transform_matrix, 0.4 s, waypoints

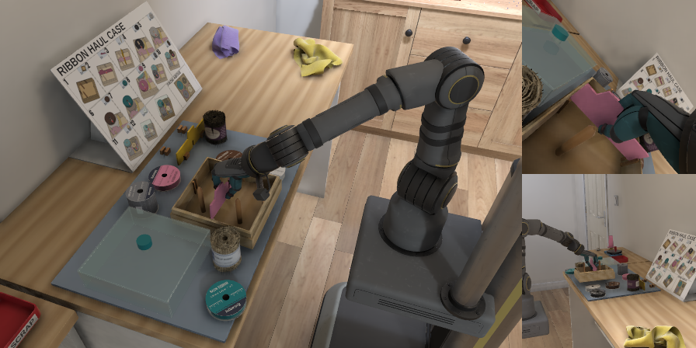R 468 162 79, 15 -5 -99, 98 -8 16, 0, tips 12 33 104, 20 43 105, 3 44 105. Base. Camera 180 770 749, 24 -70 -67, -95 -32 0
matrix: 0.084 0.985 0.153 0.468 0.996 -0.078 -0.050 0.162 -0.037 0.156 -0.987 0.079; gripper: 0.000; thumb: 0.012 0.033 0.104; index: 0.020 0.043 0.105; middle: 0.003 0.044 0.105
base: 0.000 0.000 0.000

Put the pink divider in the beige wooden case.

matrix: 0.085 0.984 0.154 0.468 0.995 -0.077 -0.057 0.159 -0.044 0.159 -0.986 0.073; thumb: 0.016 0.059 0.091; index: 0.015 0.026 0.096; middle: 0.004 0.032 0.098
